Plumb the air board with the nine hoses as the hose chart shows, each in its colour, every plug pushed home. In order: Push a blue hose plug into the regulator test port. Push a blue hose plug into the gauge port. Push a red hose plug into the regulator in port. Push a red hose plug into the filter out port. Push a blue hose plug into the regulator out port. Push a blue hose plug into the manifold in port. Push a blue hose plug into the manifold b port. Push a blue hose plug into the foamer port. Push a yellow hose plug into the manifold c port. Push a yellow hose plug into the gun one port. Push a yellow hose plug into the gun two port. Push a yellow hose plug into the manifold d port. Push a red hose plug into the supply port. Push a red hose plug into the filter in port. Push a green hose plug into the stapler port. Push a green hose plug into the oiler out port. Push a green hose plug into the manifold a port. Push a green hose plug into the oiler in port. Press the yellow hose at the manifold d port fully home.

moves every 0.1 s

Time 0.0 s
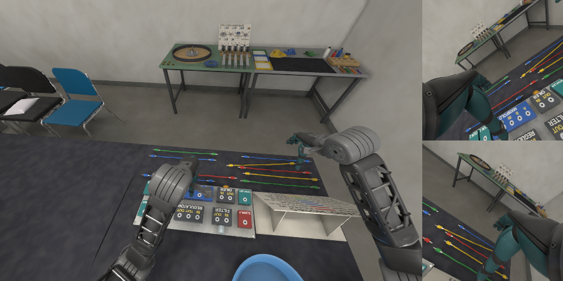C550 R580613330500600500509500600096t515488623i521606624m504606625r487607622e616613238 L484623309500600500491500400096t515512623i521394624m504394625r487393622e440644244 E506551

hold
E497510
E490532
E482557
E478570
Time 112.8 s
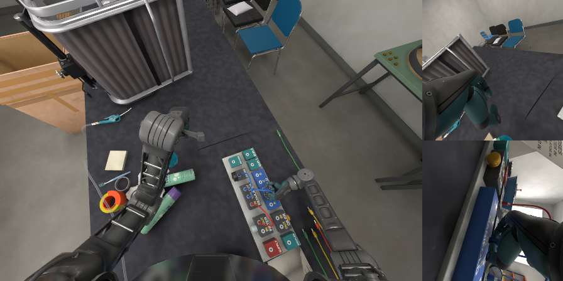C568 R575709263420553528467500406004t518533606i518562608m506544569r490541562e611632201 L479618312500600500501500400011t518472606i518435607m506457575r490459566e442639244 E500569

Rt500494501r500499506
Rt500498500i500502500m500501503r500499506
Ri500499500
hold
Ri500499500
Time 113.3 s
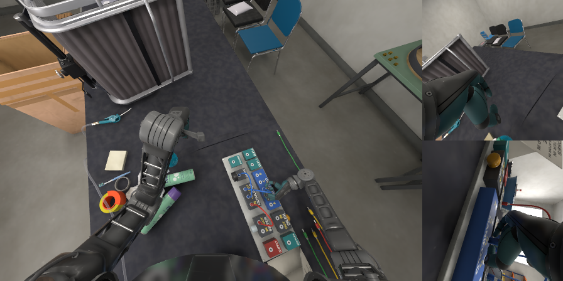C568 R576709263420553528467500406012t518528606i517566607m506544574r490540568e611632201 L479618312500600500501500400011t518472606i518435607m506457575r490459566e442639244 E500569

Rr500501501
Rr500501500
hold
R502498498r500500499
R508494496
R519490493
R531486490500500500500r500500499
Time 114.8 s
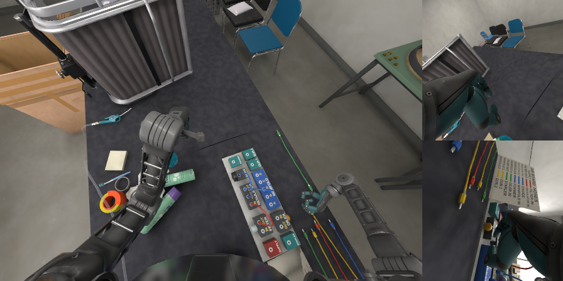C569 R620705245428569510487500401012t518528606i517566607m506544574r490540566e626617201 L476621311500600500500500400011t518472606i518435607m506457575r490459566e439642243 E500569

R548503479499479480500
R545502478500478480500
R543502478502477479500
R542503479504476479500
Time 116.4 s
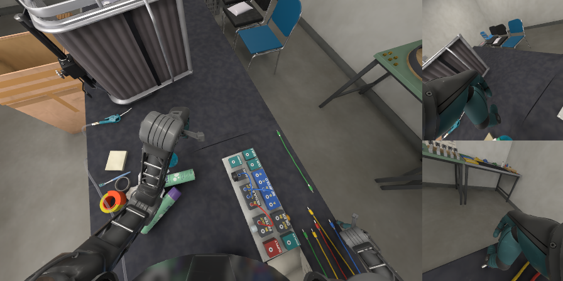C569 R672711217510595529593501464012t518528606i517566608m506544574r490540566e618598158 L476621311500600500500500400011t518472606i518435607m506457575r490459566e439642243 E500569

R504506481518472494500e440528463
R499507482514470497500
R495509483509469499500
R492510484504472500500
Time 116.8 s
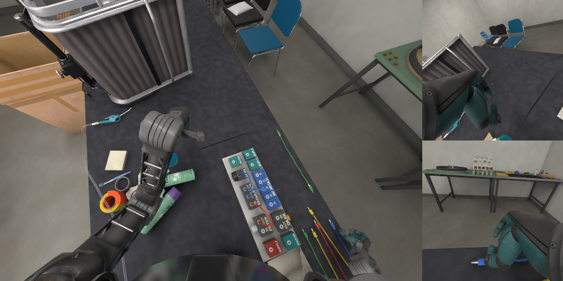C568 R675710213497588548600500506012t518528606i517566608m506544574r490540566e602605149 L479618312500600500501500400011t518472606i518435607m506457575r490459566e442639244 E500569

R491511487502476501500
R494510491501482500500
R497509494500489500500
R498507497500495500500
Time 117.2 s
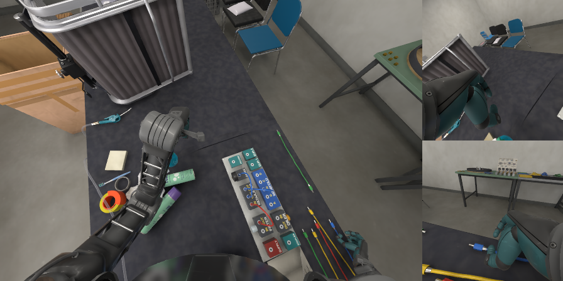C568 R672714209485587547595500531012t518528606i517566608m506544574r490540566e597612152 L479618312500600500501500400011t518472606i518435607m506457575r490459566e442639244 E500569

hold
R500501499
hold
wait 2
R499502504
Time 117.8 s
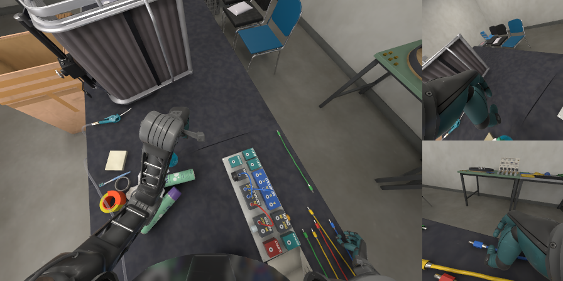C568 R672715208483587547594500534012t518528606i517566608m506544574r490540566e597613152 L479618312500600500501500400011t518472606i518435607m506457575r490459566e442639244 E500569

R498505507
R497507512
R496509514500501500500
R495511515
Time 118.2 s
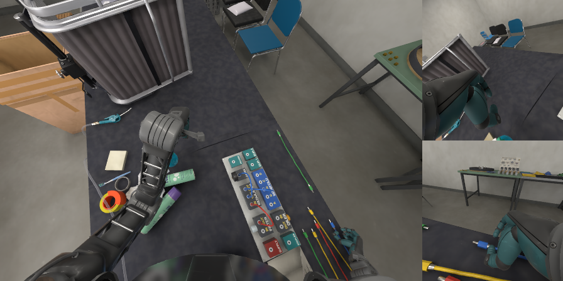C568 R671718212484587547594500533012t518528606i517566608m506544574r490540566e597615154 L479618312500600500501500400011t518472606i518435607m506457575r490459566e442639244 E500569

R494513514500501500500
R496512511500501500500
R497511508
R498509505
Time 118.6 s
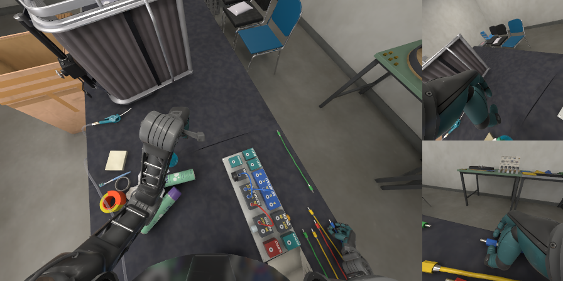C568 R669722217484587547595500532012t518528606i517566608m506544574r490540566e597619157 L479618312500600500501500400011t518472606i518435607m506457575r490459566e442639244 E500569

R499507502
hold
hold
R498502501
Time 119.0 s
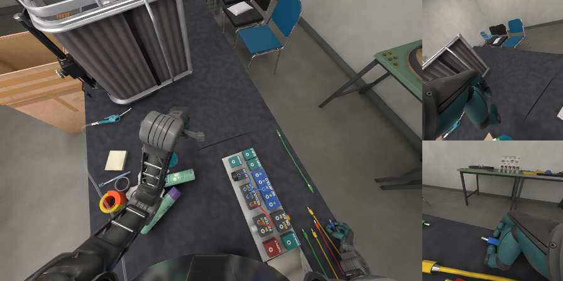C568 R669724218484587547595500532011t518528606i518565607m506544574r490540566e597620159 L479618312500600500501500400011t518472606i518435607m506457575r490459566e442639244 E500569

hold
Rt499504500i500496500
R498502500t500507498i501494498m500500499r500500499
R497502500t501514495i502488495m500500497r500500497
Rt502518491i503485491
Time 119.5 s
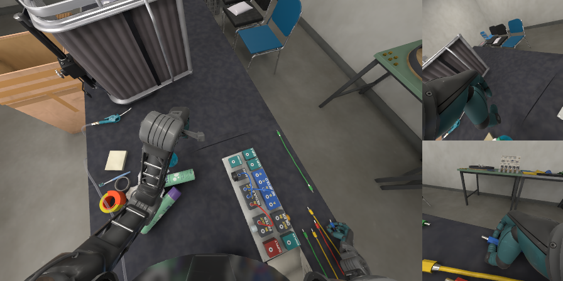C568 R668724218484587547595500532003t518533605i518560606m506544572r490540565e597620158 L479618312500600500501500400011t518472606i518435607m506457575r490459566e442639244 E500569

Rt501514493i502488494m500500497r500500497
Rt501509496i502492497m500500497r500500497
R500501500t500504499i501496500m500500497
Rt500501501i500498501m500500497r500500497
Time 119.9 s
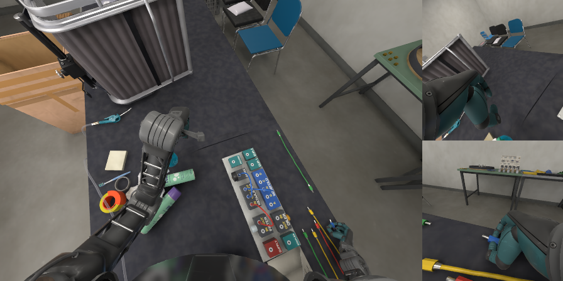C568 R668724218484587547595500532001t518535604i519559606m507544568r490540561e596620159 L479618312500600500501500400011t518472606i518435607m506457575r490459566e442639244 E500569

Rm500500497
Rm500500497r500501497
Rm500500499
Rt500502500i500498500m500500501r500501500
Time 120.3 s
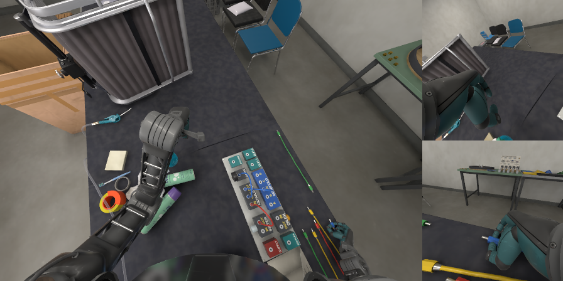C568 R668724218484587547595500532002t518534606i518559607m507544565r490541559e596620158 L479618312500600500501500400011t518472606i518435607m506457575r490459566e442639244 E500569

Rt500501500i500499500m500500502
Rt500502500i500498500m500500503r500500503
Rt500508497i501493497
Rt501515493i502487493m500500501r500500501
Rt502518490i504484491m500500498r500501498
Ri503484491m500500497
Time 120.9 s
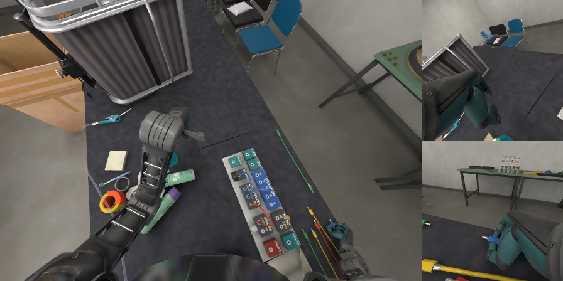C568 R668724218484587547595500532001t518536605i518559607m507544567r490542560e596620159 L479618312500600500501500400011t518472606i518435607m506457575r490459566e442639244 E500569

Rr500501497
Rm500501497r500501497
hold
hold
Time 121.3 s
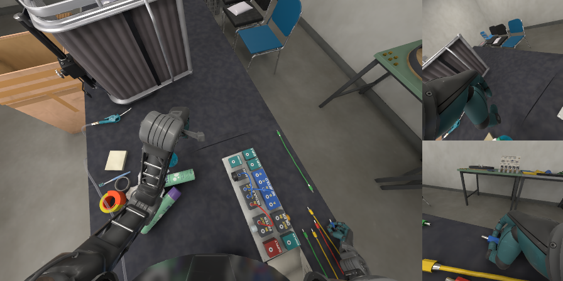C568 R668724218484587547595500532001t519536605i520559607m507545564r490543556e596620159 L479618312500600500501500400011t518472606i518435607m506457575r490459566e442639244 E500569

hold
R499501500
R498498500
R498493500
R500486500t501515492i501485492m500500499
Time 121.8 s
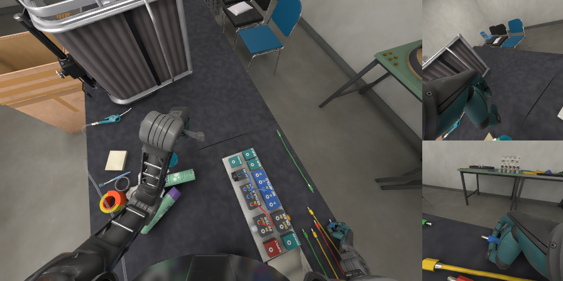C568 R668723218484587547595500532001t518536605i520559607m507545563r490543556e597619157 L479618312500600500501500400011t518472606i518435607m506457575r490459566e442639244 E500569

R501482500t501510495i501489495r500501499
R501481500t500507497i499493497
R500484500i498493496
R499490500
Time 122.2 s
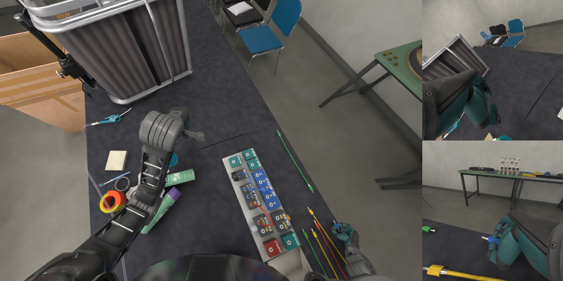C568 R668716218484587547595500532001t517536606i518559608m507545562r490544555e599612153 L479618312500600500501500400011t518472606i518435607m506457575r490459566e442639244 E500569

R499496500r500499500
hold
hold
hold
hold
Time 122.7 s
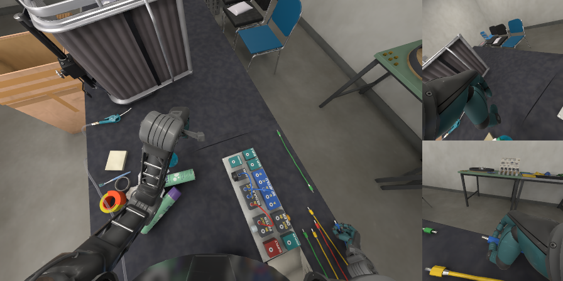C568 R668715218484587547595500532001t517535606i518559608m507545562r490543555e599611152 L479618312500600500501500400011t518472606i518435607m506457575r490459566e442639244 E500569

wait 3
R499499508
R497498518
R494498529
R490498536
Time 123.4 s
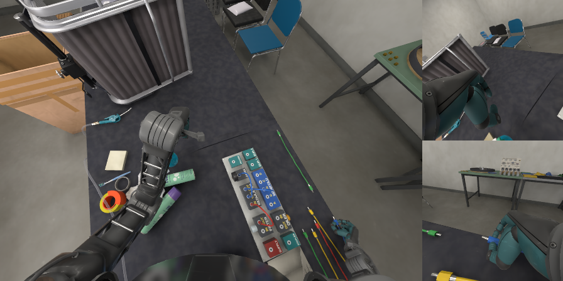C568 R667714224484587547595500532001t517535606i518559608m507545562r490543555e601610153 L479618312500600500501500400011t518472606i518435607m506457575r490459566e442639244 E500569

R484499547
R481499557499500500500
R479497559492500497500
R478497552484499495500t502509495i502491495
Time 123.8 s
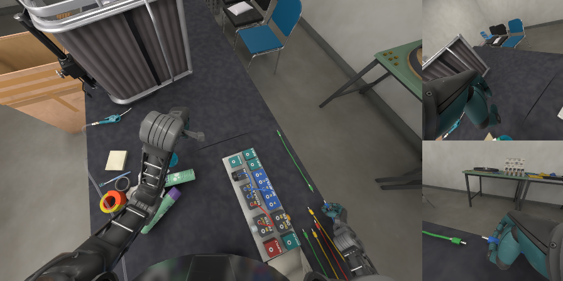C568 R657716243486589544595500531001t517535606i518559608m507545562r490543555e611609158 L477620311500600500500500400011t518472606i518435607m506457575r490459566e440641242 E500569

R479498538476499492500t502511494i502489494
R482499527472499491500t502513493i503487493
R484498520470495490500t502515492i503486492
R487497517471492489500t502516491i502485491
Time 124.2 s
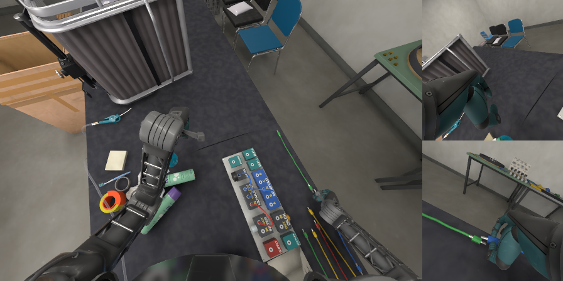C568 R652714256497599510594500535001t517536605i522559608m507545562r490543555e634598183 L479618312500600500501500400011t518472606i518435607m506457575r490459566e442639244 E500569

R489497515471490488500t503517490i500484490
R488498514472489488500
R488498514473488488500i503484490
R488499513475487487500t502515492i503486492
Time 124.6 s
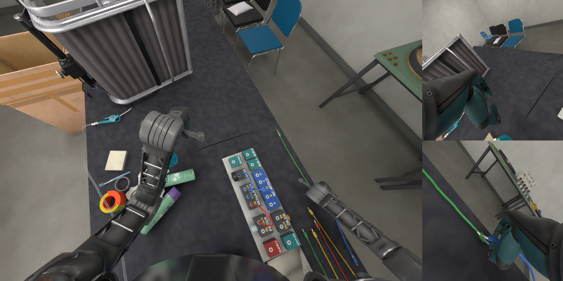C568 R648712260516595472587500549001t518536605i518559607m507545562r490543555e635604197 L479618312500600500501500400011t518472606i518435607m506457575r490459566e442639244 E500569

R487498513476486485500t502510495i502490494
R485498513478484484500t501507497i501493496r500501500
R483498514481482484500
R482498513483479485500
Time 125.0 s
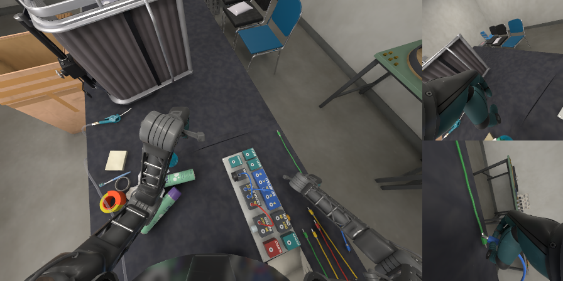C568 R643711265543576452574500567001t518536606i518559607m507545562r490544555e629615205 L479618312500600500501500400011t518472606i518435607m506457575r490459566e442639244 E500569

R481497511488475487500
R479496510493472491500
R478496509497470495500t501508496i502491496r500499500
R476495509499469498500i502492496
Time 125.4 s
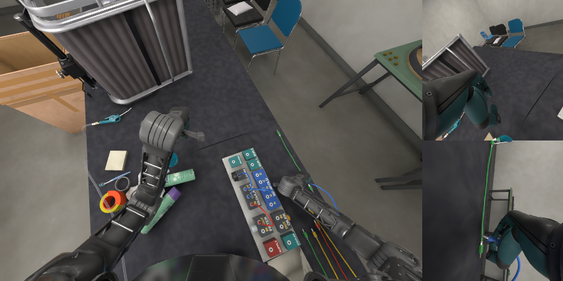C568 R635709270570563466544500590001t518536606i518559607m507545562r490544555e628616207 L479618312500600500501500400011t518472606i518435607m506457575r490459566e442639244 E500569

R477495507500469500500t501509496i502491495e513481498
R477496504500469500500t501511495i502489494e514480499
R478496503500469498500t502513494i502487493
R478497503500469495500t502514492i502486491
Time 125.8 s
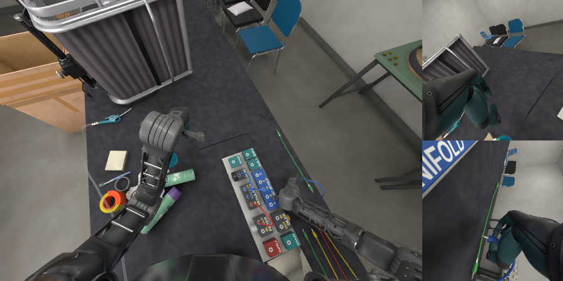C568 R627707273578562494507500600001t518536605i520559607m507545562r490543555e633609206 L479618312500600500501500400011t518472606i518435607m506457575r490459566e442639243 E500569

R478496502501470493500t502516491i501484490
R479496500502470493500
R479495497502470495500t503516491i501484490
R480494497501469497500
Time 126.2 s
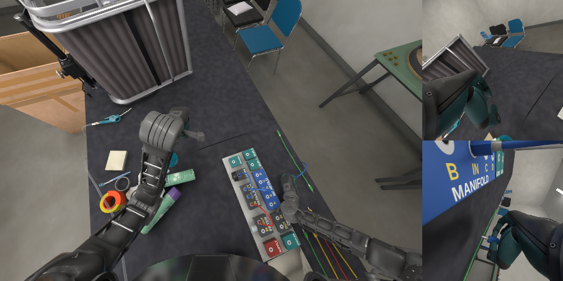C568 R615707273577554533460500592001t517536605i520559607m507545562r490543555e633607203 L477620311500600500500500400011t518472606i518435607m506457575r490459566e440641242 E500569

R479494495501469499500
R478495493500469500500
R477496490500469501500
R477495489500469501500
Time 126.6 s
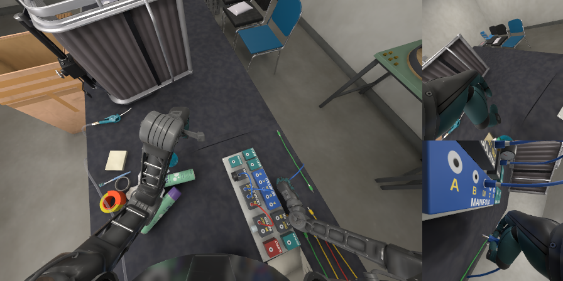C568 R607702273556553564425500566001t518536605i518559607m507545562r490543555e640597206 L479618312500600500501500400011t518472606i518435607m506457575r490459566e442639244 E500569

R476495488500469500500
R474495486500469500500
R470496481500473501500
R468496476500478501500
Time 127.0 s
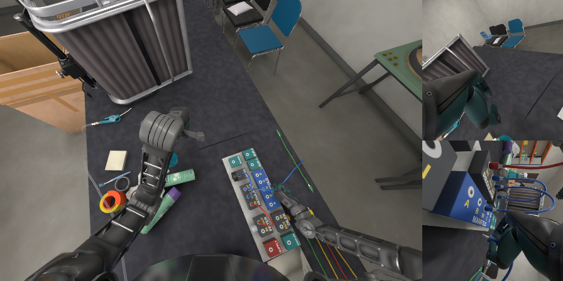C568 R595700268525553581404501529001t518536605i518559607m507545562r490543555e642591207 L479618312500600500501500400011t518472606i518435607m506457575r490459566e442639244 E500569

R467498474500487501500t502515492i503486492
R471501475t501516491i503485491
R478506481t501512494i503488494
R487508488t500508497i501492497r500501500
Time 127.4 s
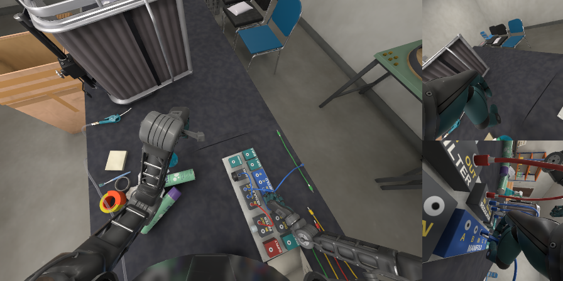C568 R583701257515553583402500518001t518536605i520559607m507545562r490543555e641593206 L479618312500600500501500400011t518472606i518435607m506457575r490459566e442639244 E500569

R495505496t501507497
hold
R500500500
hold
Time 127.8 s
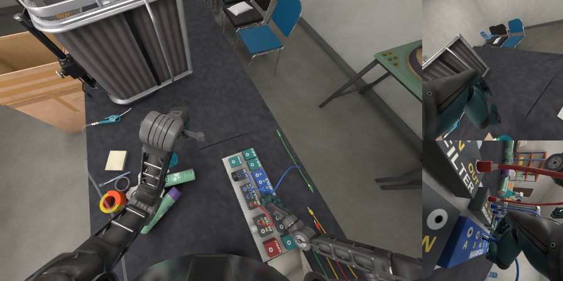C568 R582702256515553583402500518001t518536606i518559608m507545562r490544555e640595205 L479618312500600500501500400011t518472606i518435607m506457575r490459566e442639244 E500569

hold
hold
hold
hold
Rt500508496i502491495r500499500
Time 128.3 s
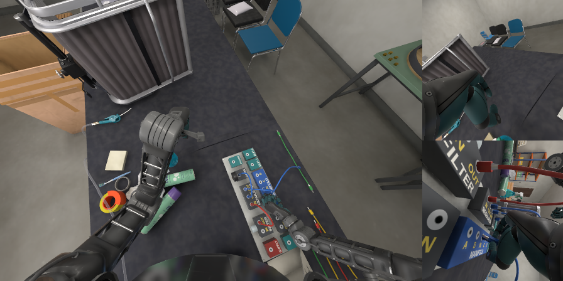C568 R582702256515553583402500518001t518535606i518559608m507545562r490544555e640595205 L479618312500600500501500400011t518472606i518435607m506457575r490459566e442639244 E500569

hold
hold
hold
hold
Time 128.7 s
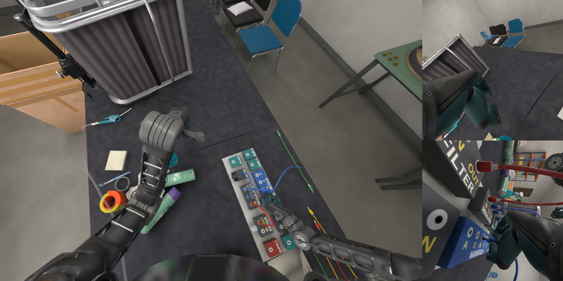C568 R582702256515553583402500518001t517536606i519559608m507545562r490543555e640595205 L479618312500600500501500400011t518472606i518435607m506457575r490459566e442639244 E500569

hold
hold
R501503502
R502507503
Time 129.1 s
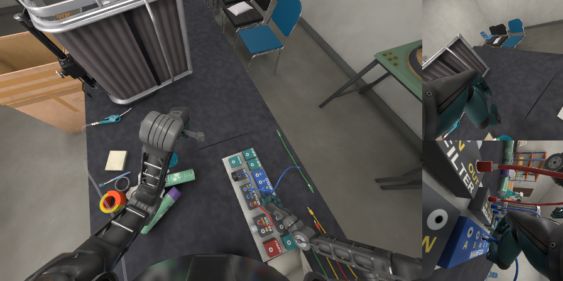C568 R582703257515553583402500518001t517536606i519559608m507545562r490543555e640595205 L479618312500600500501500400011t518472606i518435607m506457575r490459566e442639244 E500569

R501507502t499508496
R501505501
R500504500
R500503499
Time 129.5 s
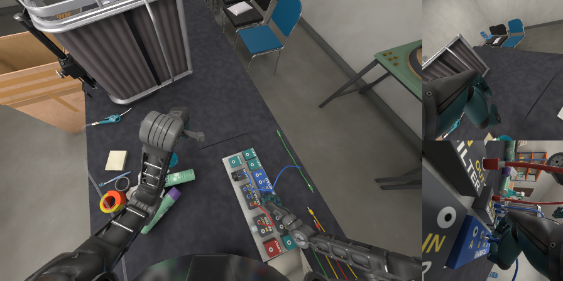C568 R582705257515553583402500518001t515536605i519559608m507545562r490543555e640597205 L479618312500600500501500400011t518472606i518435607m506457575r490459566e442639244 E500569

R499502496
R499501494
R498501492
R498501493
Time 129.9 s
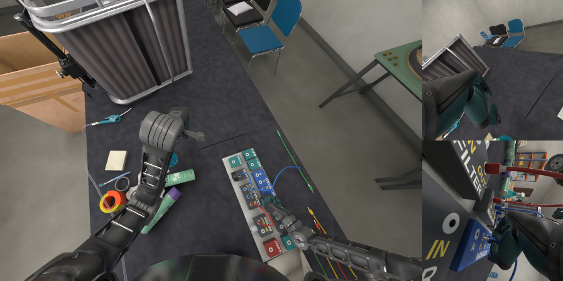C568 R582705255515553583402500518001t515536605i519559608m507545562r490543555e639598204 L479618312500600500501500400011t518472606i518435607m506457575r490459566e442639244 E500569

hold
R500502499
hold
Rt503508497i502491495
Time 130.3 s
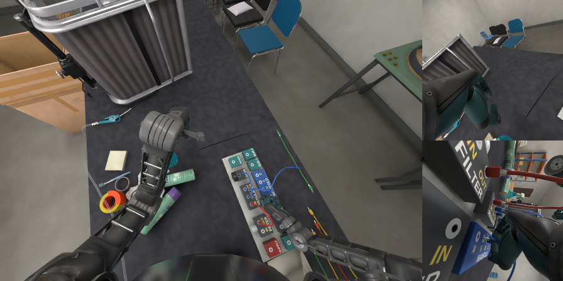C568 R581706255515553583402500518001t514536605i519559608m507545562r490543555e639598204 L479618312500600500501500400011t518472606i518435607m506457575r490459566e442639243 E500569

Rt503510496i502489494
Rt504512494i502487492
Rt504513493i502486491
Rt504516491i502484489
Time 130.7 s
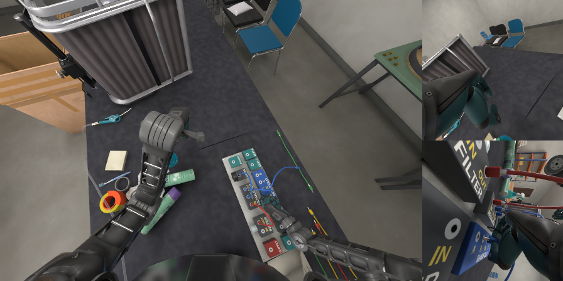C568 R581706255515553583402500518001t514536605i519559607m507545562r490543555e639598204 L479618312500600500501500400011t518472606i518435607m506457575r490459566e442639243 E500569

R500498498t504517491i503483489
R499496498
R500493499t504515493i503485491
R500491501t504510495i501489494
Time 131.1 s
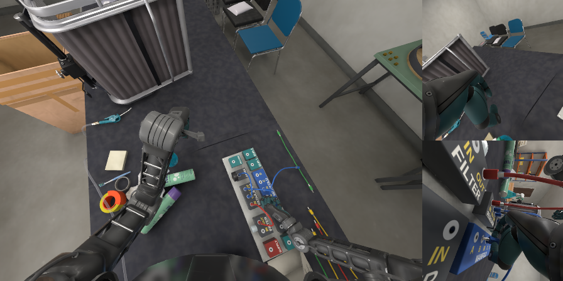C568 R581704254515554583402500518000t514536605i519558607m507545562r490543555e640597204 L479618312500600500501500400011t518472606i518435607m506457575r490459566e442639244 E500569

R500492502t503507497i501492496r500501500
R500495501
hold
hold
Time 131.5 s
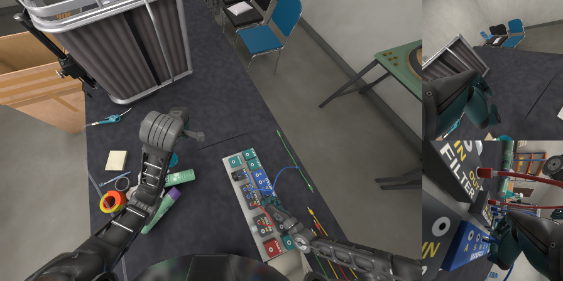C568 R581702254515553583402500518001t515535606i519558607m507545562r490544555e640595204 L479618312500600500501500400011t518472606i518435607m506457575r490459566e442639244 E500569

hold
hold
hold
hold
